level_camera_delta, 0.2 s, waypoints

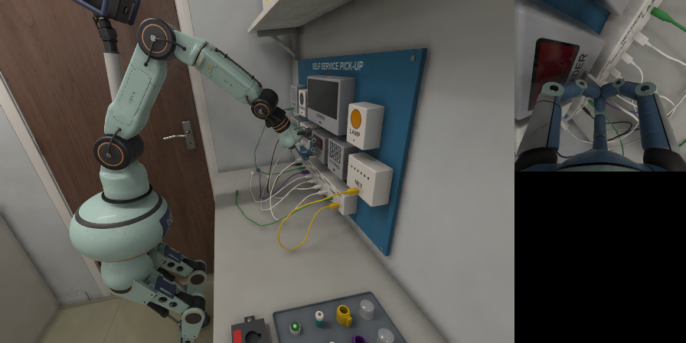R 153 326 800, 56 82 13, -81 57 -13, 2, tips 0 -9 131, 8 4 133, -8 4 133. Base. Camera 539, -4 42 91, 100 9 0

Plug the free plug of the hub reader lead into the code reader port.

R503499500501500496498t500505497i490495493m510495493 B500500500
